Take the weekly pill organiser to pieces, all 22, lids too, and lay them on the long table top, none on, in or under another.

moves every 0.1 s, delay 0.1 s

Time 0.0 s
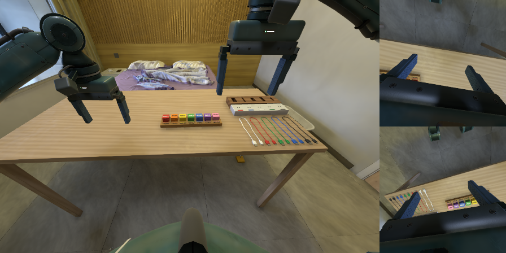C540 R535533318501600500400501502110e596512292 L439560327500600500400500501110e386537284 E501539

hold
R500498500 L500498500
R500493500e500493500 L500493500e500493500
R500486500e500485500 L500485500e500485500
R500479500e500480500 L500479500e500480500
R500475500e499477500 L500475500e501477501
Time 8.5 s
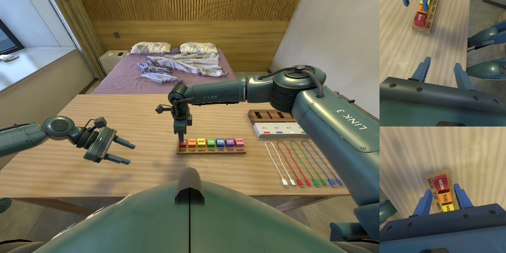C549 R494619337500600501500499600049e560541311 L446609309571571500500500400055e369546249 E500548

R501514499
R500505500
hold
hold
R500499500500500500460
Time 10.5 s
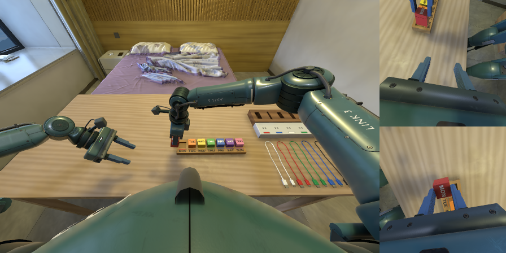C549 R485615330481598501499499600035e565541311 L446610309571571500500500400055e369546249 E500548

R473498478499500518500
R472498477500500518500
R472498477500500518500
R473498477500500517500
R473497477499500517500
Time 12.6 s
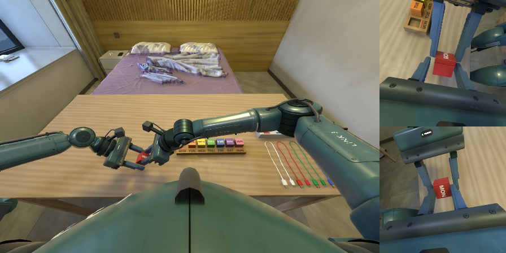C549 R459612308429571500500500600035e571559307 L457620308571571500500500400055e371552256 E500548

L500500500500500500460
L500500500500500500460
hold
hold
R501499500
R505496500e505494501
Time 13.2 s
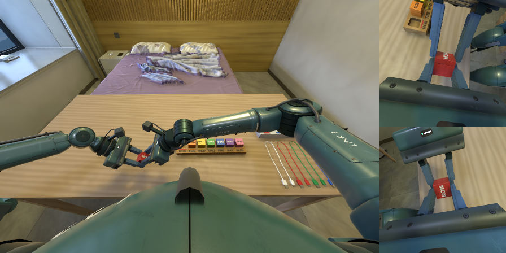C549 R459612308429571500500500600035e571559307 L457619308571571500500500400036e371552256 E500548

R512491500500500499500e510490501 L497501500500500501500
R525489500500500492500e515479502 L483505500500500508500
R536491504500500486500 L468509500500500515500
R533501520500500483500 L461510500500500518500
R525511538500500484500 L461511500500500519500
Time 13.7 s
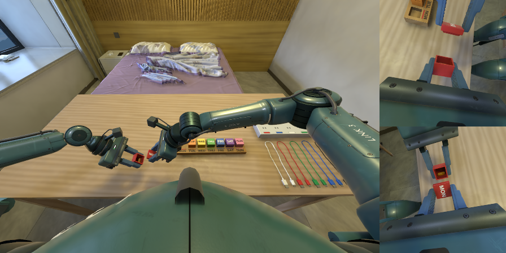C549 R469608309437578500500500600035e577550308 L449621308562578500500500400036e370550254 E500548

R521515547500500485500 L465512501500500519500
R520515548500499485500 L471513500500500519500
R520515547501499485500 L478516500500500520500
R520515547501500485500 L485520500500500519500
R521515547501500484500 L493522500500500519500
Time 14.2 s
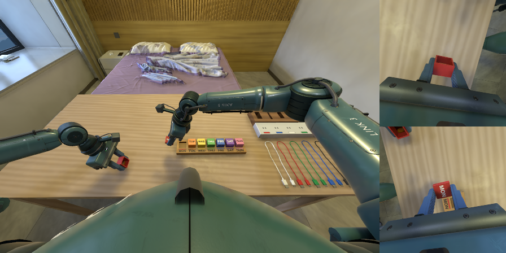C549 R482615332462593499499501600035e571546309 L432628308530595500500500400036e370549254 E500548

R521515546501500484500 L496522500500500519500e511510526
R518519541501500485500 L492514500500500519500
R515524533501500486500 L485504500500500518500
R510530520502500487500 L474499499500500518500
R506534508502500489500 L465498500500500517500
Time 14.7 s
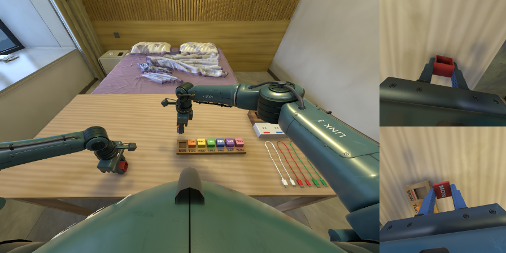C549 R492625355490599499499501600035e553549310 L426636308495600500500500400036e374553264 E500548

R502526502501500493500 L461498500500500513500
R500513501501500498515 L463499500
R500505500501500500511 L475500500500500496500
L489501500500500488500
R500500500 L496501500500500485500
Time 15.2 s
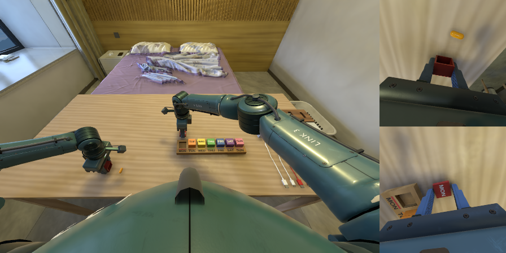C549 R494636357500600500499500600046e544556307 L409636308480598500500500400036e372550259 E500548

R500497500500500500504 L499501500500500485500
R500484500 L500501500500500490500
R501470499
R506465490
R512468480
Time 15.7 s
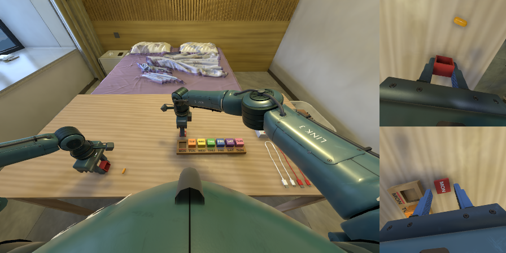C549 R494629357500600501499499600050e547551309 L407636308500600500500500400036e370548252 E500548

R518481470499500500500
R522494463
R521501464e533489499
R517502471e524489498
R509501483e514494498
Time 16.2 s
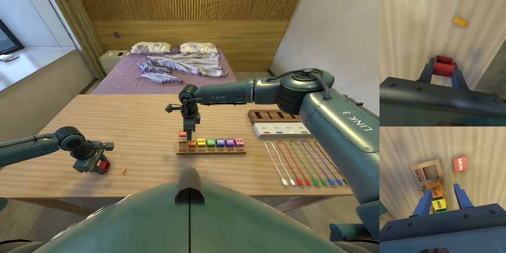C549 R503620341500600501499499600050e567541310 L407636308500600500500500400036e369548252 E500548

hold
hold
R500501500
hold
hold
R500510500 L500502500
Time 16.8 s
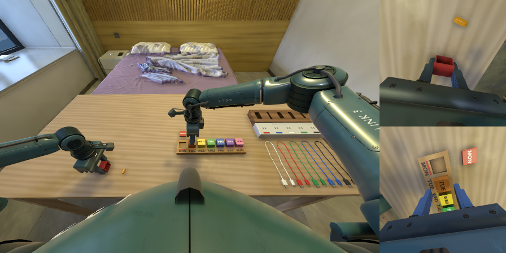C549 R505621337500600500499500600050e570540310 L407637308500600500500500400036e370548252 E500548

R500519499 L500503500
R500517499 L500503500
R500510500 L500502500
R500505500
hold
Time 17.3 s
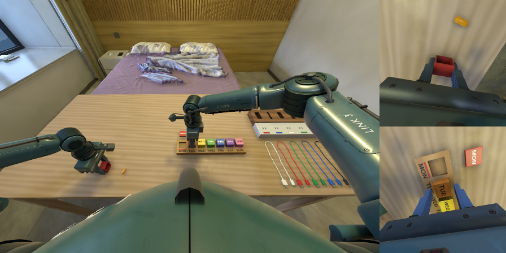C549 R505627336500600500499500600050e569544310 L407638308500600500500500400036e370548253 E500548

hold
R500500500500500500460 L500500500500500500514
R500500500500500500460 L500500500500500500509
R500500500500500500460
R500500500500500500463
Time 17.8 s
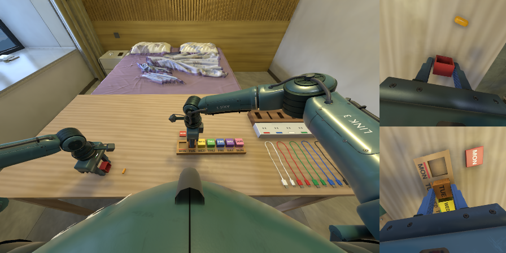C549 R505628336500600500499500600035e569544310 L407638308500600500500500400045e370548253 E500548

hold
hold
R500498500 L500494500
R500496500 L500484500
R500491500 L504473502500500496510
R500484500 L511465504500500490500
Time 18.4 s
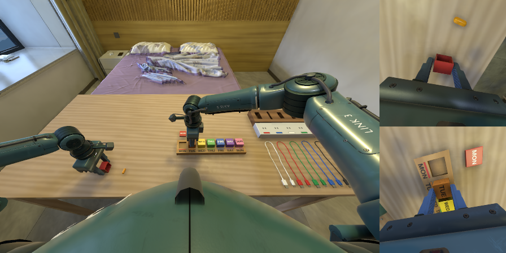C549 R505627336500600500499500600035e569543310 L407635308500600500500500400045e369547251 E500548

R492477498500500504500 L518468506500500485500
R478473494500500510500 L522479507500500483500
R470477492500500514500 L527487510500500482500
R469488491499500517500 L533490513500500482500
R468495491499501518500 L536490514500500482500
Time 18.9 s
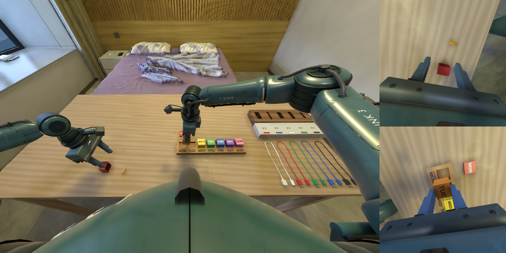C549 R497615334487599501499499600035e572539310 L418621311527596500500500400055e368545249 E500548

R466498491500501518500 L537489514500500482500
R463498490500500518500 L537489514500500483500
R462498489500500518500 L537489514500500483500e505506516
R463498489500500518500 L536489514500500483500e506506517
R463497489500500518500 L534489514500500483500e506507515
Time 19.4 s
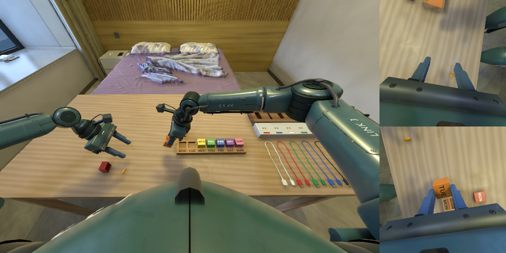C549 R478614329455589500500500600035e573548309 L438615319557582500500500400055e371548257 E500548

R464497490500501518500 L526491510500500487500
R465497490499501517500 L512496505500499494500
R473498492500500513500
R487498496
hold
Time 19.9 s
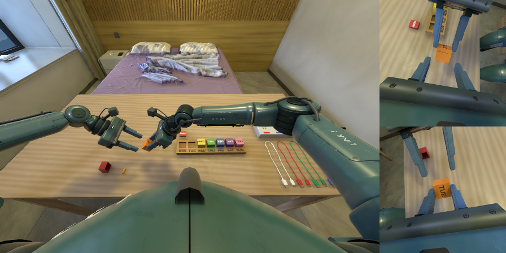C549 R459612324430572500500500600035e569558307 L449611323571571500500500400055e373550262 E500548

hold
hold
hold
L511511500
L521521501
L520519501
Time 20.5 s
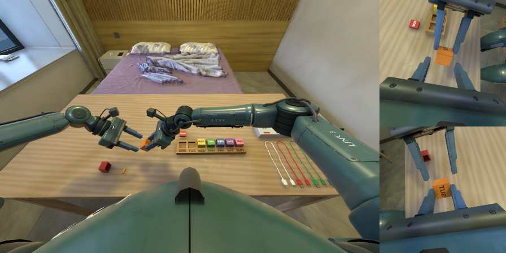C549 R459612324430571500500500600035e569559307 L451613323571571500500500400055e374551263 E500548

L512511500
R500500500 L505505499
hold
L500500500
L500500500500500500460
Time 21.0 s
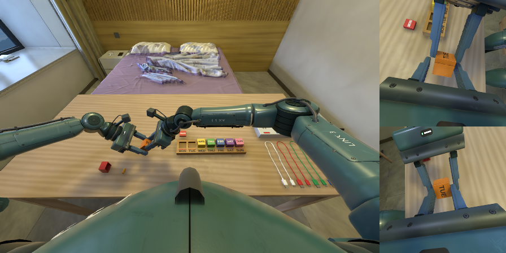C549 R459612324430571500500500600035e569559307 L457619323571571500500500400055e376555266 E500548

L500500500500500500460
L500500500500500500460
L500500500500500500460
L500499500500500500490
L500499500500500500490
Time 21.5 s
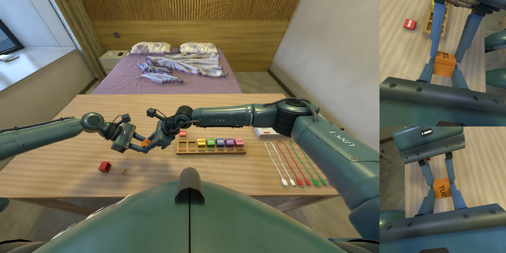C549 R459612324430571500500500600035e569559307 L457619323571571500500500400036e376555266 E500548

R501499500 L500500500500500500490
R505496500
R511491500500500499500e510490501 L497501500500500501500
R526488501500500493500e516479502 L481506501500500508500
R538491502500500486500e517473502 L467509501500500515500
R539501514500500483500 L461510500500500518500
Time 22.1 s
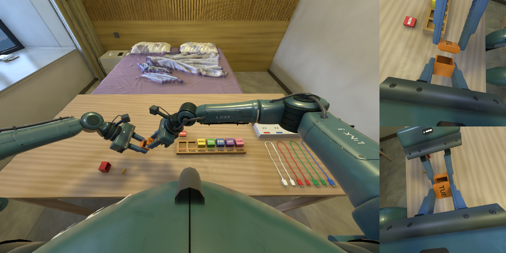C549 R465609324433574500500500600035e573554308 L454620323567574500500500400036e375554266 E500548

R535512527500499483500 L461511500500500519500
R533516534499499484500 L465512500500500519500
R532516534500500484500 L471513500500500519500
R533516533501500484500 L478516500500500519500
R533516534501500484500 L485520500500500519500
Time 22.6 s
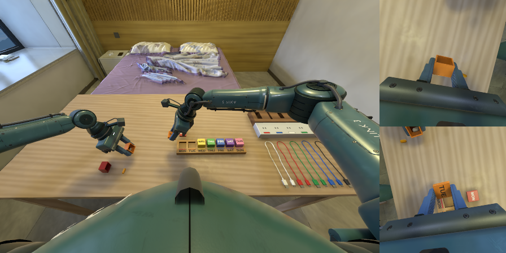C549 R484614337458591500500500600035e574547309 L434626323538593500500500400036e374550264 E500548

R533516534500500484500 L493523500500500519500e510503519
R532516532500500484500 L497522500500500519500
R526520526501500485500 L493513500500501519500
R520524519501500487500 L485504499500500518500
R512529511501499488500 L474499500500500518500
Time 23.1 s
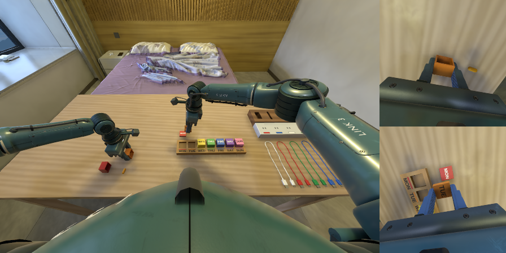C549 R502623354486599499500501600035e565548310 L428637323502600500500500400036e379552274 E500548

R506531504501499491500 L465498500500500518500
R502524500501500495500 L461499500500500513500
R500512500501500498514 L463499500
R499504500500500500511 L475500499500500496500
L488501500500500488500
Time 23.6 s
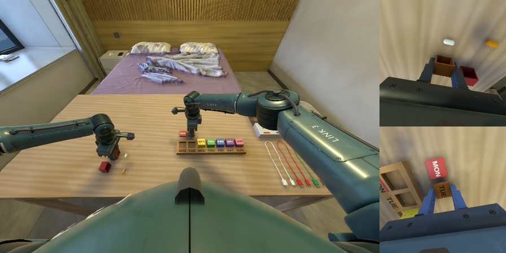C549 R505636357500600500499500600035e556554309 L411636323477597500500500400036e378551272 E500548

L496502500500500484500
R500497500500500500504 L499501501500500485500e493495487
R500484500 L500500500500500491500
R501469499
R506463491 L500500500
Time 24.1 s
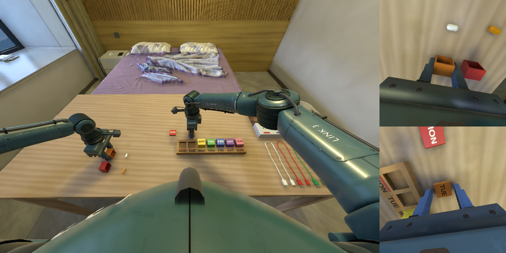C549 R505633357500600500499500600050e557552309 L407636323499600500500500400036e374549265 E500548

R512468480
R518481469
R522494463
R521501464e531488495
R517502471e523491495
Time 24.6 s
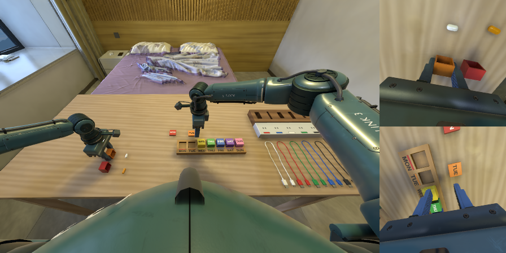C549 R512620345500600501499499600050e574541309 L407636323500600500500500400036e374549265 E500548

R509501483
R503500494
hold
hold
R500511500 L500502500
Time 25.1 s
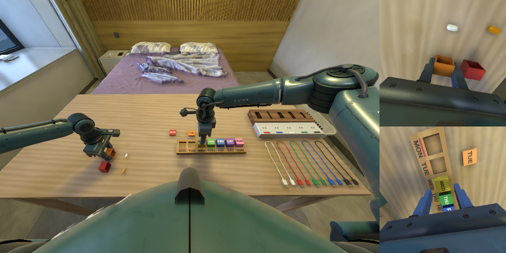C549 R517620337500600500499500600050e581538307 L407636323500600500500500400036e374549265 E500548

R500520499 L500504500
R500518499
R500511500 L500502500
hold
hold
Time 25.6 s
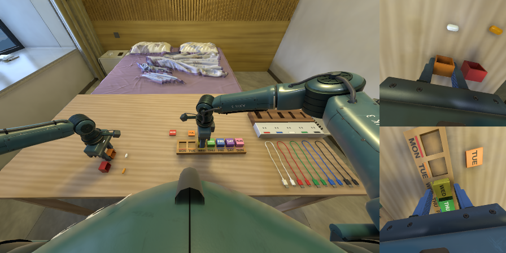C549 R517627336500600500499500600050e579542308 L407637323500600500500500400036e374549265 E500548

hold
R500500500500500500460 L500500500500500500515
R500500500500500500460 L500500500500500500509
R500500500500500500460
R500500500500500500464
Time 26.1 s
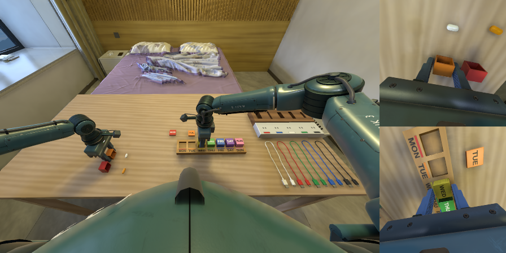C549 R517627336500600500499500600036e579543308 L407637323500600500500500400045e374549265 E500548

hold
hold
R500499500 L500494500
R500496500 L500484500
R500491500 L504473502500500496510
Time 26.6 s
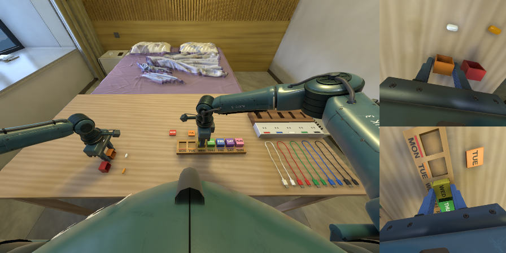C549 R517627336500600500499500600035e580542308 L407636323500600500500500400045e374549264 E500548

R500484500 L511465503500500490500
R490477501500500503500 L518467506500500485500
R474472502500500509500 L522479507500500482500
R463477501499500514500 L527488511500500482500
R461487502500500517500 L533490513500500482500e504500510
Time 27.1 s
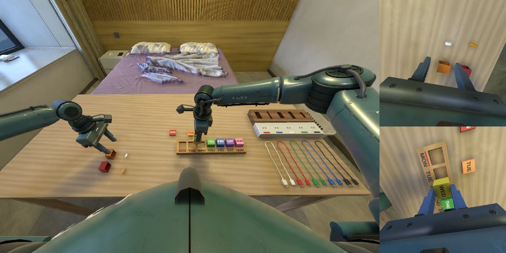C549 R509616337491600500499500600035e580539308 L416621326523597500500500400055e372546261 E500548

R460496502500501518500 L537489514500500482500
R456499502500501519500 L538489514500500483500
R452498502500500519500 L538489514500500483500
R452497502500500518500 L537489514500500482500
R452498502500501518500 L535489514500500482500
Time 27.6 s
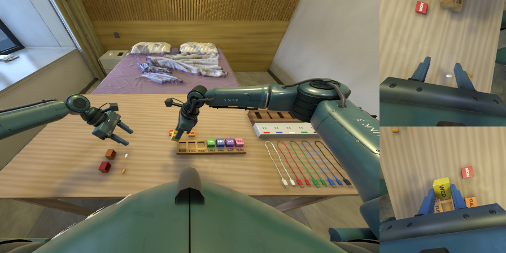C549 R485613338458591500499500600035e576546308 L436615334554584500500500400055e375548268 E500548

R452498502500501519500 L534489514500500483500
R454497502500500518500 L526491510500500488500
R457497502500500517500 L512496504500500494500
R468497501500501513500
R486499501 L500500500
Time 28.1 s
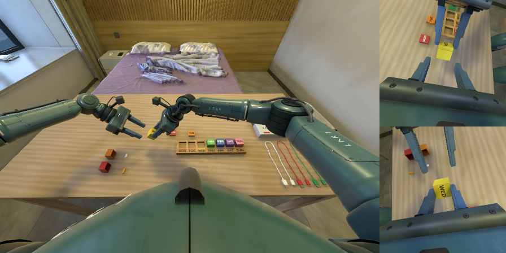C549 R461612339431573499500501600035e566559308 L449611339571571500500500400055e379553273 E500548

hold
hold
hold
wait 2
R500500499
hold
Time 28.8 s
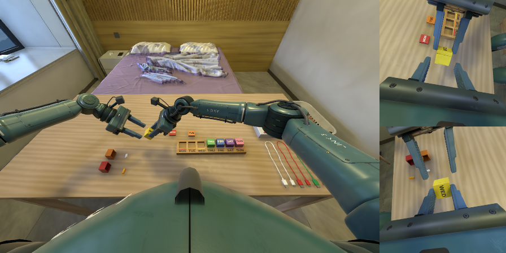C549 R459612339429571500500500600035e564561307 L449611339571571500500500400055e379553273 E500548

hold
hold
L511512500
L521522500
L520520499
L512512500
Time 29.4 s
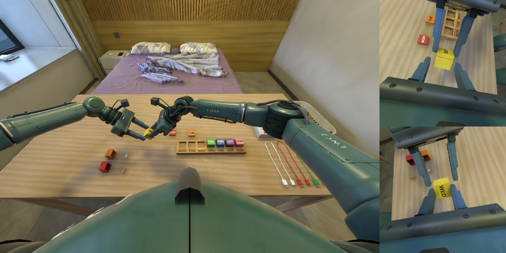C549 R459612339430571500500500600035e564561307 L454616339571571500500500400055e381555275 E500548

L505505500e502499503
hold
hold
L500500500500500500460
L500500500500500500460
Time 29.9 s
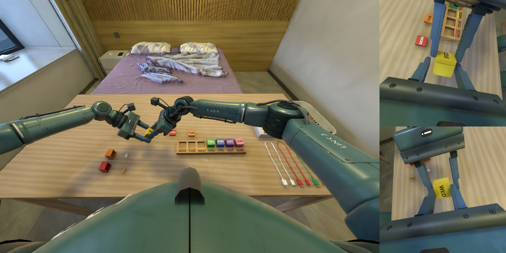C549 R459612339429571500500500600035e564561307 L457619339571571500500500400055e383556277 E500548

L500500500500500500460
L500500500500500500460
L500500500501500500464
hold
R501499500 L500499500500500500500
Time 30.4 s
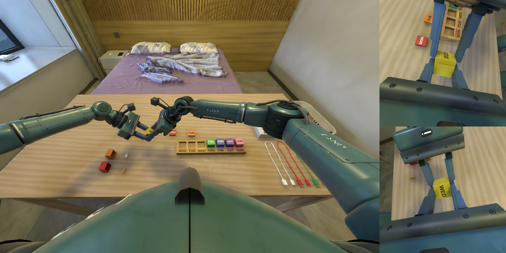C549 R459612339429571500500500600035e564561307 L457619339571571500500500400036e382556277 E500548

R505495500
R512491500500500499500 L497501500500500501500
R525490500500500493500e516479504 L483505500500500508500
R538492501500499486500 L467509501500500515500
R543500508500499483500 L460511500500500519500
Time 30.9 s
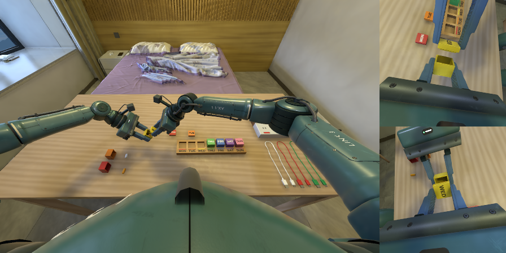C549 R465609339433574500500500600035e569557308 L453620339567574500500500400036e382555277 E500548

R544511515500500483500 L460512500500500519500
R545516518500500484500 L464512501500500519500
R545516519500499484500 L470513501500500519500
R544516518500499484500 L479516500500500519500e505494509
R544516518501500484500 L485520500500500519500e508494513
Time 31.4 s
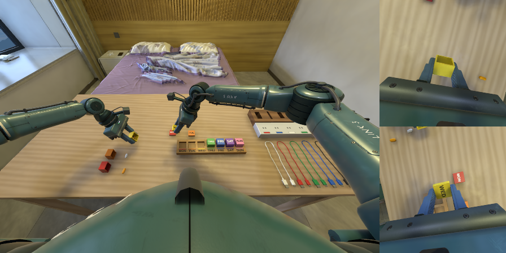C549 R489613346458591499500500600035e575548308 L433626339538593500500500400036e380550276 E500548

R545516519501500484500 L492523500500500519500e511499515
R543516518500500484500 L496522500500500519500
R535519514500500485500 L493514500500500519500
R526524510501499486500 L485504500500500519500
R516530505500499488500 L474499500500500518500
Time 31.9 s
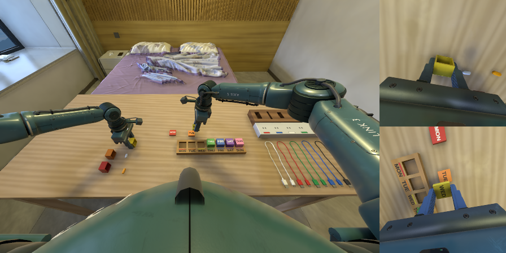C549 R512623355486599500500500600035e574547309 L428637339502600500500500400036e386550284 E500548

R507531502500500491500 L465498499500500517500
R502522501501500495500 L461499500500500512500e496493497
R501512500501500498514 L463499500500500506500
R500505500500500500511 L475500500500500497500
L488501500500500488500
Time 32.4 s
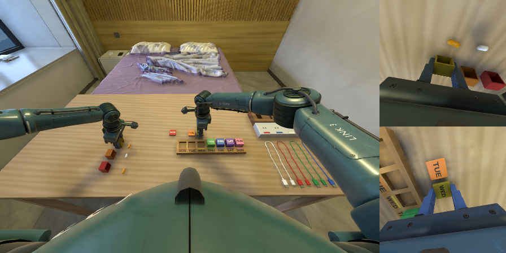C549 R517635357500600500499500600036e567552309 L410636339477597500500500400036e386547284 E500548

L495501500500500484500
R500497500500500500504 L499501500500500485500
R500483500 L500501500500500491500
R501469498
R506464490
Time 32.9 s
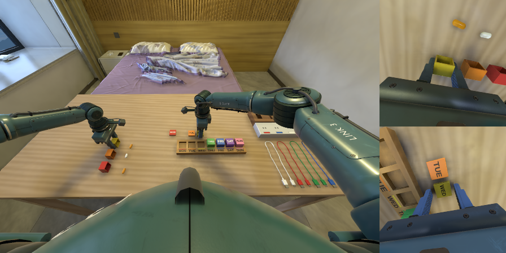C549 R517633357500600500499500600050e568551309 L407637339499600500500500400036e381548277 E500548

R512468480
R518481469
R522494463
R521501464e532490490
R516501471
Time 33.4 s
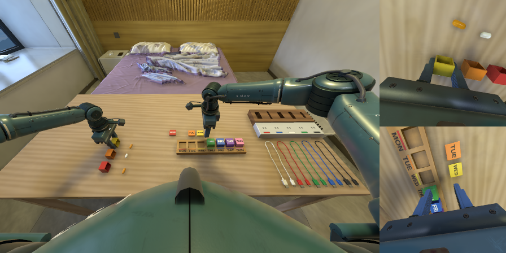C549 R524620344500600501499499600050e584541307 L407637339500600500500500400036e381548277 E500548

R509501483
hold
R501501499
hold
R500502500
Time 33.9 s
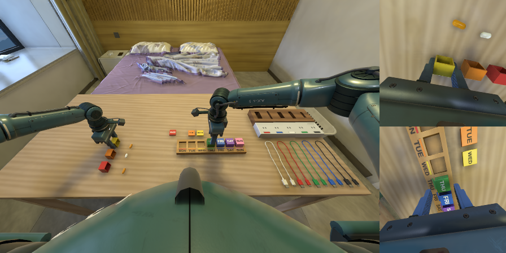C549 R528620336500600500499500600050e590538304 L407636339500600500500500400036e381548277 E500548

R500511500 L500502500
R500519500 L499505500
R500517500
R500510500 L500502500
R500505500
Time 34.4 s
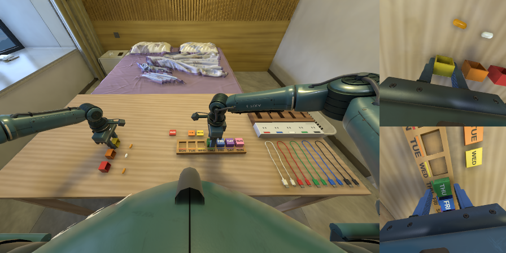C549 R528626336500600500499500600050e589542304 L406637339500600500500500400036e381548277 E500548

hold
hold
R500500500500500500460 L500502500500500499514
R500500500500500500460 L500502500500500499509
R500499500500500500460 L500501500
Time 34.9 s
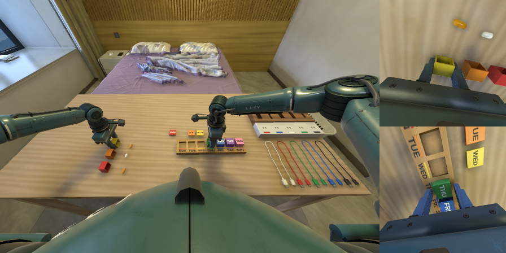C549 R528627336500600500499500600046e589542305 L406638339500600500500500400041e381548277 E500548

R500499500500500500463
hold
hold
L500498500
R500498500 L500489500
R500494500 L501479500500500499510
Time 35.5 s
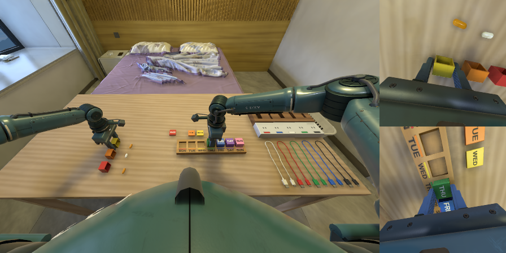C549 R528627336500600500499500600035e589542304 L407638339500600500500500400045e381548277 E500548

R500487500 L508469501500500494500
R497480501500500501500 L516464503500500487500e494488492
R483475503500500506500 L521472505499500484500
R469475505500500511500 L524484506499500482500
R462483507500500513500 L530490507500500482500
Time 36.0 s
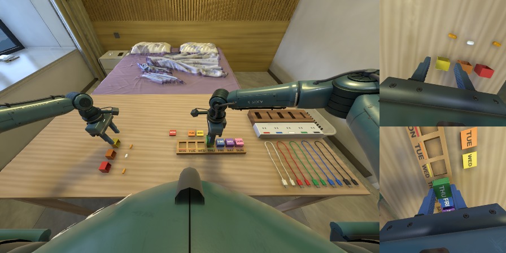C549 R525619337496600500499500600035e590539304 L412623341516599500500500400055e378545274 E500548

R459491508499501515500 L535489509500500482500
R455496508499501516500 L538488509500500482500
R452498509500500516500 L538488509500500483500
R450499509501500516500 L538489509500500483500
R449499509501501516500 L538489510500500482500e508508509
